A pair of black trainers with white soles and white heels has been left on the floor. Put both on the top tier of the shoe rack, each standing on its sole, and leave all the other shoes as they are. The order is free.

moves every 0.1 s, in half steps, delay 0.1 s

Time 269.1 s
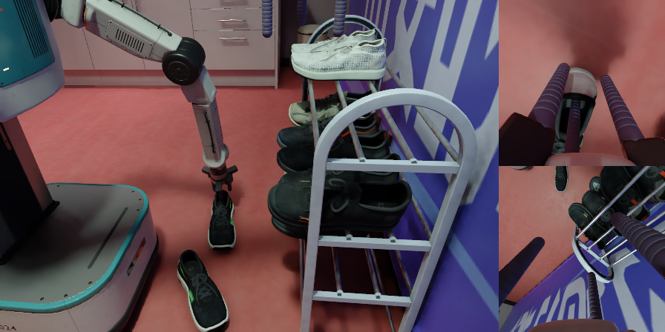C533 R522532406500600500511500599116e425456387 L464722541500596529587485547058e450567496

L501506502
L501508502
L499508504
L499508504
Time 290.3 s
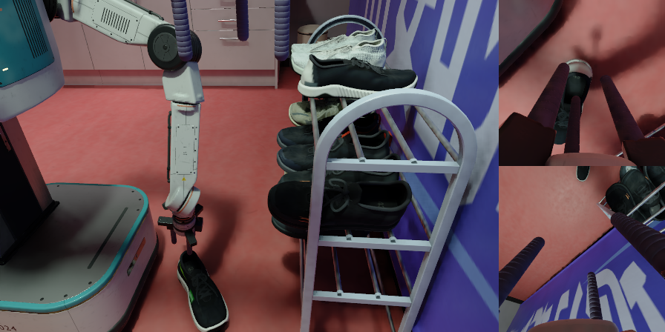C533 R495528361500600500511500599116e400437363 L440706453487596526555485582058e452551464

L500504500
hold
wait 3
R498496501 L502498500
R497496503
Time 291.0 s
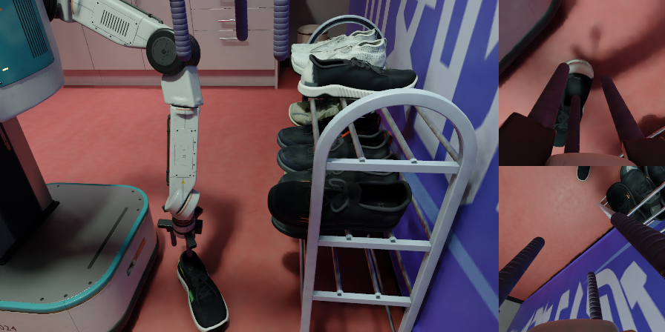C533 R495528361500600500511500599116e400437363 L440707453487596526555485582058e452552464

R497496503
L500498500
hold
hold
L500502502
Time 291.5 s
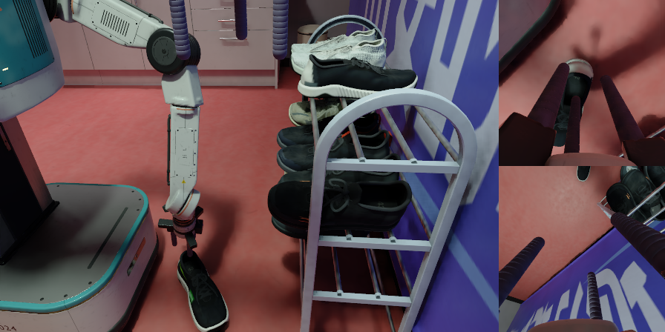C533 R495527361500600500511500599116e399437364 L441707453487596526555485582058e452552464

L500506502
L497510503
L497510503
L497510503
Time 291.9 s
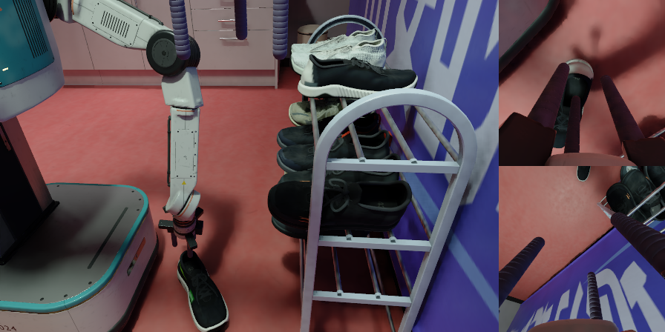C533 R495527361500600500511500599116e399437364 L440709453487596526555485582058e451554465

L499510504
L499512504
L499510504
L497510503500502500500
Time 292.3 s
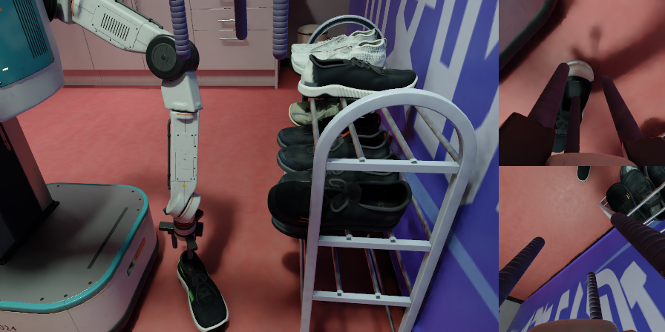C533 R495527361500600500511500599116e399437364 L440712454487596526555485582058e450556465

L500510502
L499510504
L499508504
L497508503
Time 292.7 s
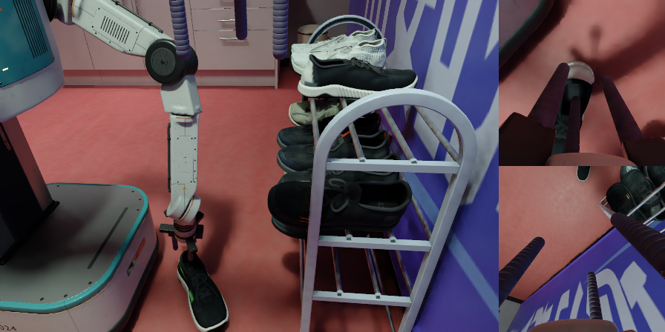C533 R495527361500600500511500599116e399437364 L440714455487596526556485581058e449559466

L499510504
L499510504
L500508502
L498508501
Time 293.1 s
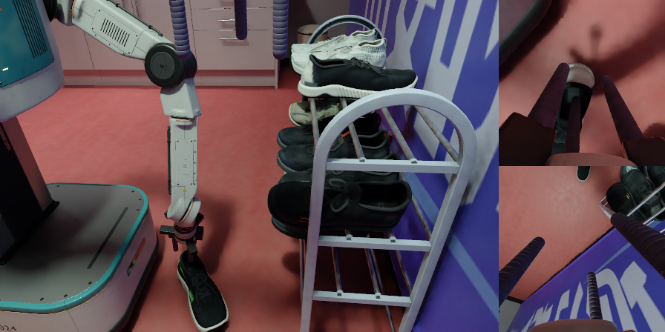C533 R495527361500600500511500599116e399437364 L440716455487596526556485582058e448561466

L497508503
L499508506
L499506504
L497506503
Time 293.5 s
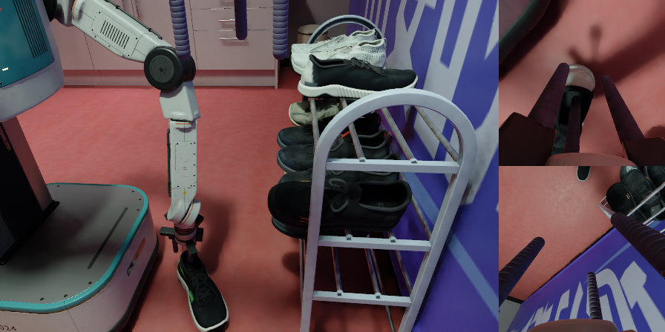C533 R495527361500600500511500599116e400437364 L439719456487596526556485581058e447563467

L497508503
L499510504
L500508502
L500508502
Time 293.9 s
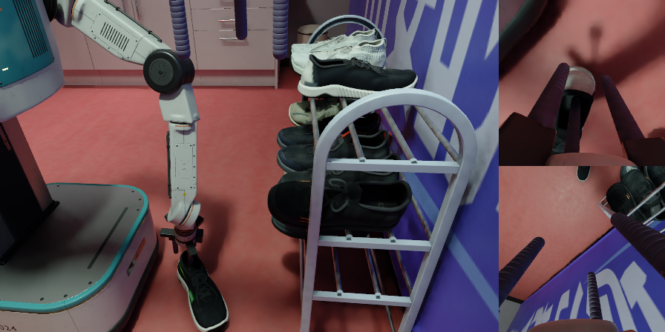C533 R495527361500600500511500599116e400437364 L439721457487596526556485582058e446565467

L499508504
L497508503
L497508503
L499510504
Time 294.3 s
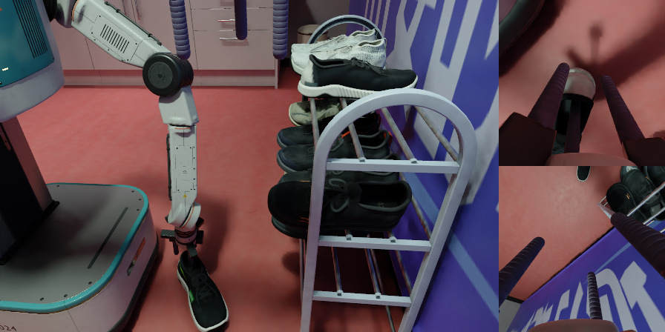C533 R495527361500600500511500599116e400437364 L439723457487596526556486582058e445568468

L500510502
L498508501
L497508503502500500500
L499510504
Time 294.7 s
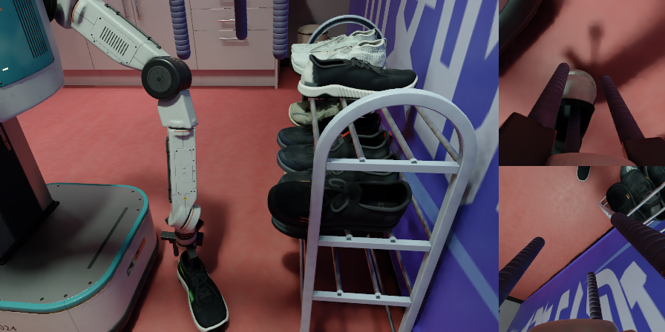C533 R495527361500600500511500599116e400437364 L438725458487596526556485582058e443570469

L498510501
L498510501
L497508503
L500504502
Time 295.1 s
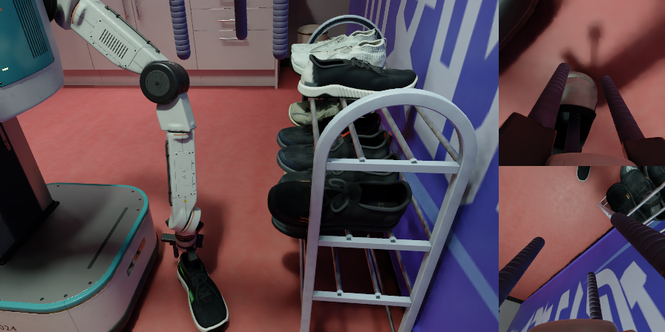C533 R495527361500600500511500599116e400437364 L438728458487595527556485582058e442573469

L500498500
hold
hold
hold
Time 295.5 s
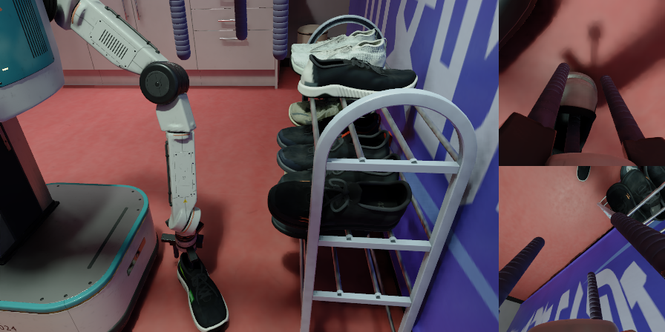C533 R495527361500600500511500599116e400437364 L438728458487595527556485581058e442573469

hold
hold
L500500500500500500473
hold
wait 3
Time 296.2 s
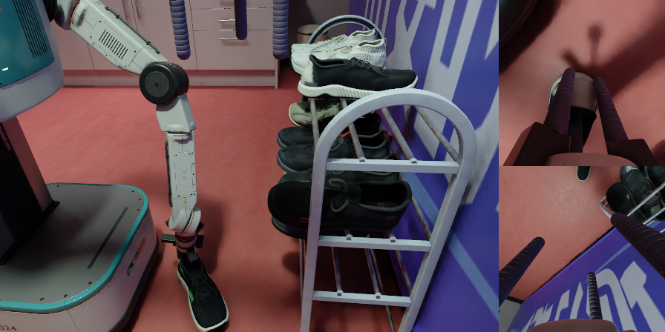C533 R495527361500600500511500599116e400437364 L438728458486595527556485581031e441573469

hold
L498500501498500500492
L498504501
L499506504
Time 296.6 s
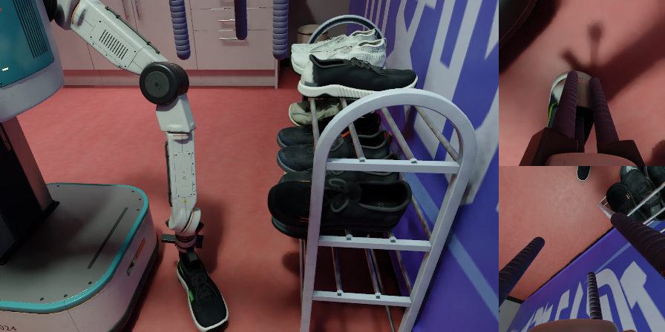C533 R495527361500600500511500599116e400437364 L438728459487596526556485582023e441573469

hold
L498502501
L498500501500500500476
hold
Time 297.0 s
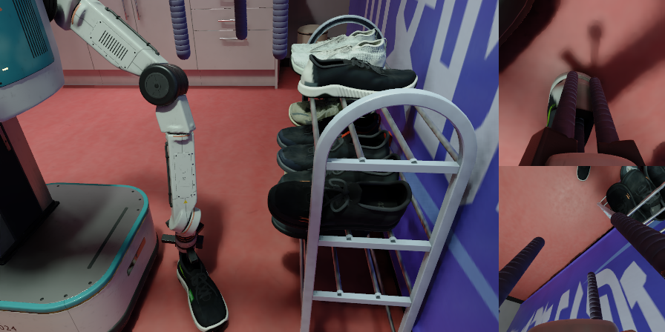C533 R495527361500600500511500599116e400437364 L438729459487596526556486581023e441574470

hold
hold
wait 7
L500500500
hold
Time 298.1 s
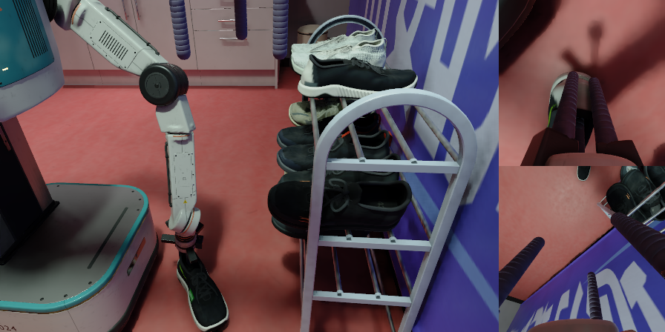C533 R495527361500600500511500599116e400437364 L438729459487596526557486581022e441574470

hold
hold
hold
L500496500
L500490500
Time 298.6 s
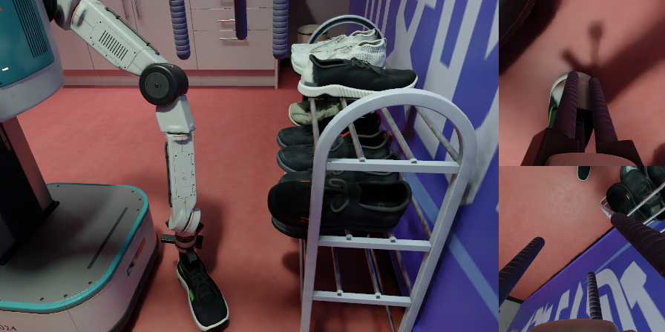C533 R495527361500600500511500599116e400437364 L438729459486596526556486581022e441574470

L502482500
L504476499
L502472499
L500466500
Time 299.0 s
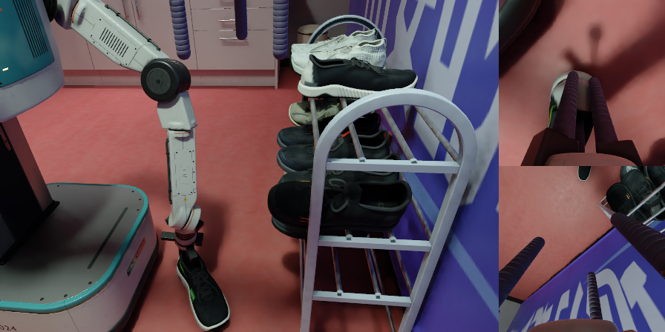C533 R495527361500600500511500599116e399437364 L438724459486595527556485581022e444569468

L502464499499500498500
L502466499
L500470500
L500474502
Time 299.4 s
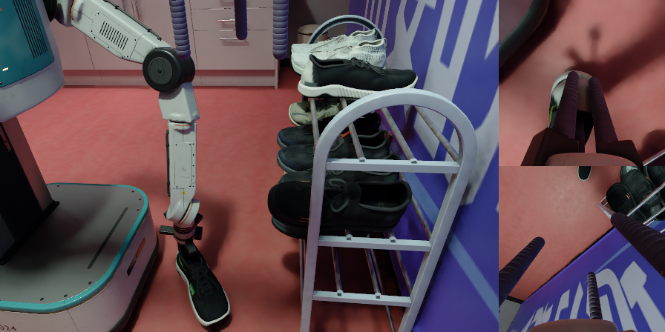C533 R495527361500600500511500599116e399437364 L438717459487595528556484581022e447561465

L501480502
L500486500
L500492500
Le503502511
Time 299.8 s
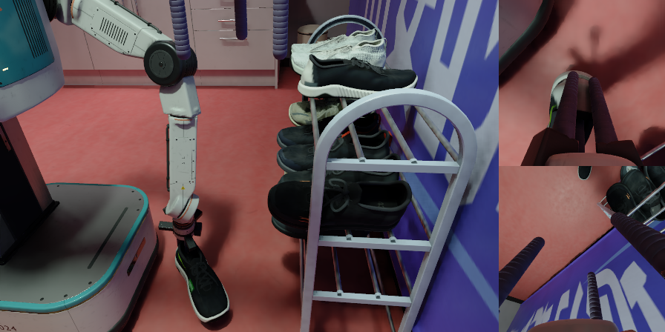C533 R495527361500600500511500599116e399437364 L438715459486595528556484581022e449558464

L502498499496500499500
L500498498
L500496498497500497500
L502484500497500497500
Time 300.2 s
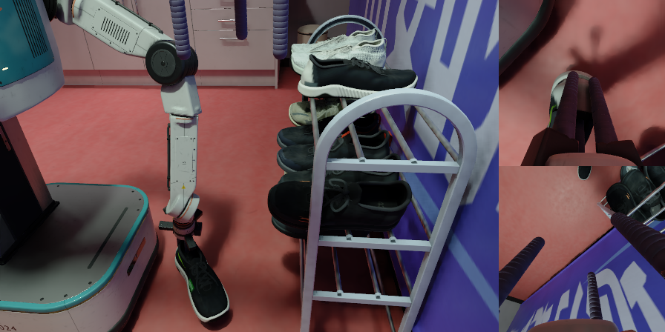C533 R495527361500600500511500599116e400436364 L438715459487595527556485581022e449558466

L502470500495500497500
L501456502
L501444504496500499500e526450511
L502428507494500499500e533434523
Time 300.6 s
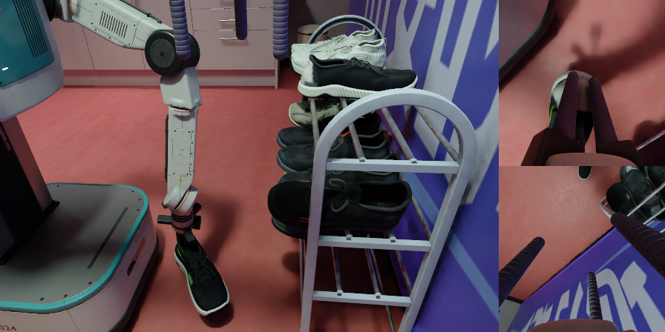C533 R495527361500600500511500599116e400437364 L438706460488596525556485582022e453549464

L504416509494500499500e533422525
L507412504494500499500e527422523
L510414502e520420518
L507414506497500497500e513418507
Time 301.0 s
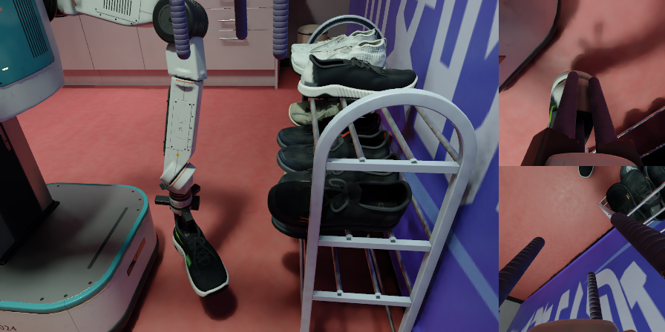C533 R495527361500600500511500599116e399436364 L440687461489597522556487582022e459530468

L503412511495498497500e510416511
L504408509e505412514
L504408507
L507408504496500499500
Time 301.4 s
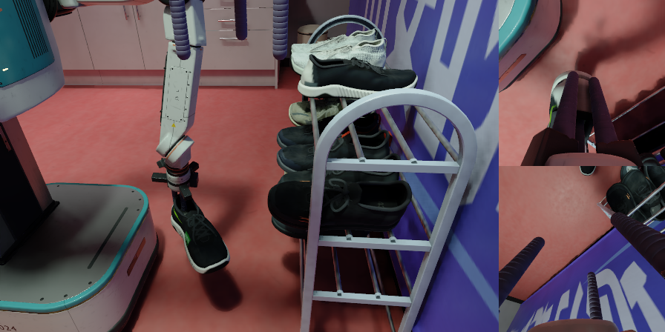C533 R495527361500600500511500599116e399437364 L441667463490597521555488582022e459510469

L510408502e496418538
L508410502
L507410506498498500500
L505412503496498499500
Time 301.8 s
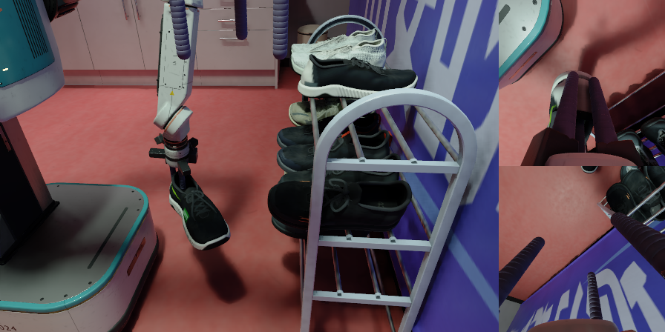C533 R495527361500600500511500599116e399437364 L443647464491598519555489583022e457490476

L504412501496498499500e482430553
L503412503e479434559
L503414505496496499500e473436557
L505414505e469440558
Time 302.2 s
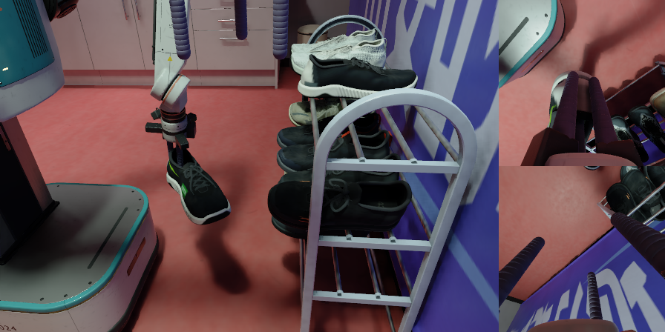C533 R495527361500600500511500599116e400437364 L443628465491598518554490584022e451474488

L509412504499496498500e467442564
L512412503499496498500e464448567
L515414500496496499500
L513414497496496499500
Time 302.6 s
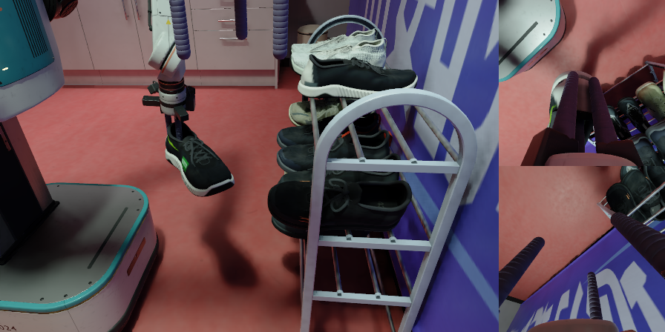C533 R495527361500600500511500599116e400437364 L446607466491598517551490585022e443461501

L512412495496494499500e457462553
L514410493496490499500e455468553
L517410492496488499500e455468548
L517410492496486499500e452470541
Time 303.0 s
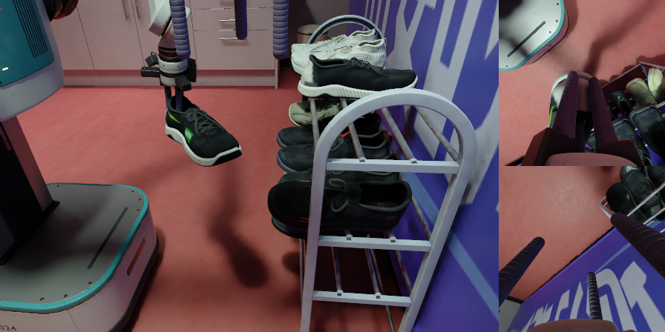C533 R495527361500600500511500599116e400437364 L449590464489598516546491588022e432451512

L518408488497482497500e452472533
L516412486497480497500e456476526
L519416482497478497500e463480515
L526422480497474497500e470482505
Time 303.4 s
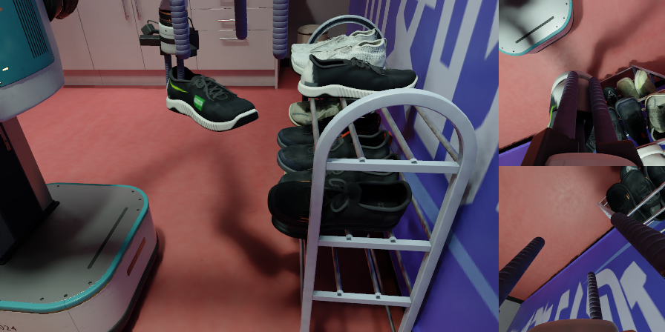C533 R495527361500600500511500599116e400437364 L453571462488598513532491594022e422444518

L533430475495470497500e479488495
L542450474495468497500e494494484
L546472475497468497500e510500476
L554484475497468497500e522508471
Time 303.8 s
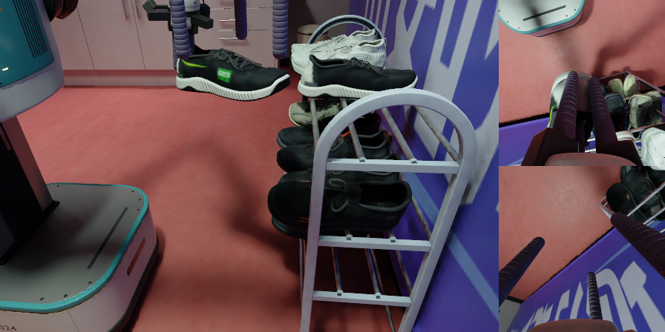C533 R495527361500600500511500599116e400437364 L461560456486599509508492599022e419442514

L563488473497468495500e525510465
L572488471497468495500e530514462
L574490469497468495500e533518461
L567494474497472495500e530520464
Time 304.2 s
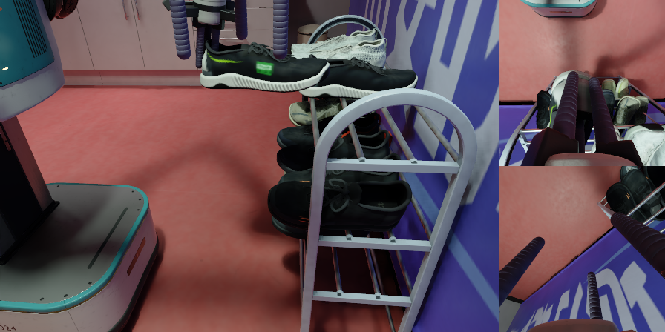C533 R495527361500600500511500599116e399436364 L477558450484599505483493598022e426445506

L555494479497478495500e524518469
L539494483497484495500e518512478
L526496488498488493500e515508483
L512496493e508506492
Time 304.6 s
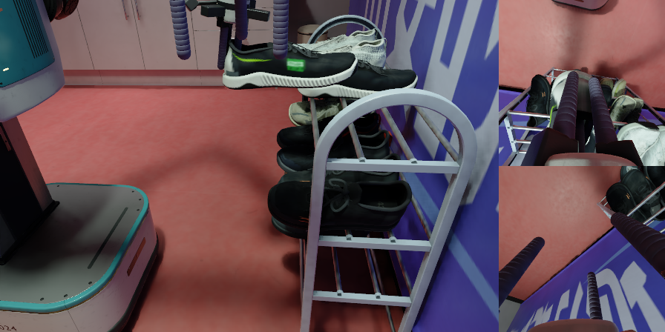C533 R495527361500600500511500599116e399436364 L486558446484599502469493595022e430447501

L502494499499498496500e505504497
hold
L498496500499500496500
hold
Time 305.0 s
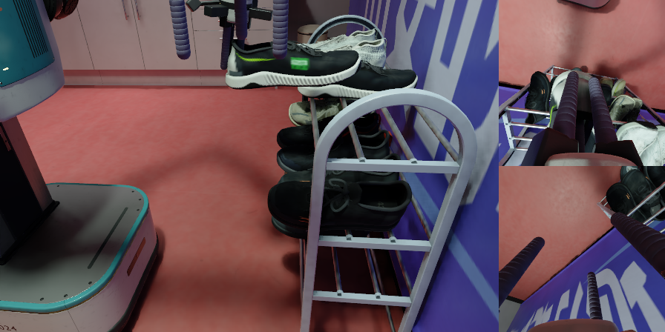C533 R495527361500600500511500599116e399436364 L487558446485599501468494595022e430448501

L500496500
L502496500
L508498500501500496500
L519498499
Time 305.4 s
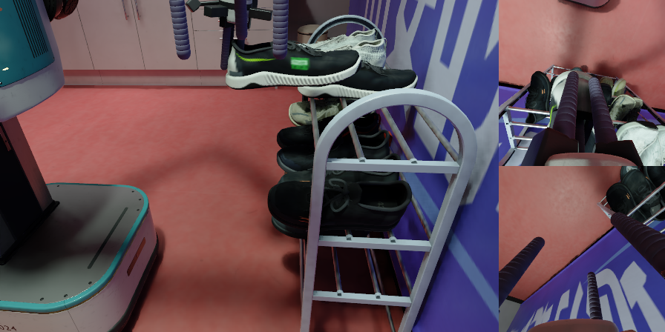C533 R495527361500600500511500599116e399437364 L488558446485599502468493595022e430448500

L532498496
L545498495500498498500
L556500492
L565502490500498498500
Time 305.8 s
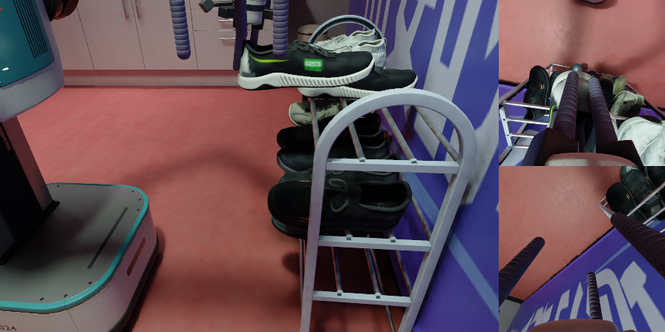C533 R495527361500600500511500599116e399437364 L497559444484599502468492594022e436453496

L564504492502498499500e544548472
L562506493
L564506492500498498500
L567508490500498498500
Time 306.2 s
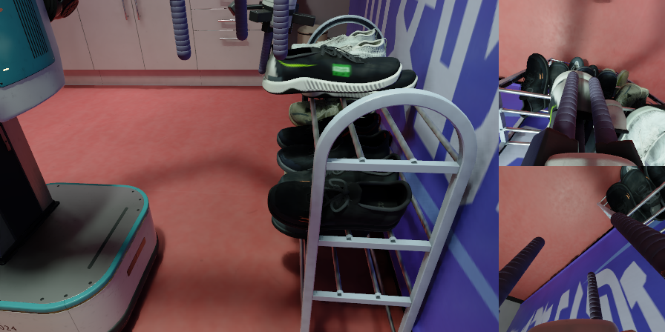C533 R495527361500600500511500599116e399437364 L512560442482598504467490594022e445463490

L564516492500498498500
L560524493500496500500
L549524494
L540522496500498498500
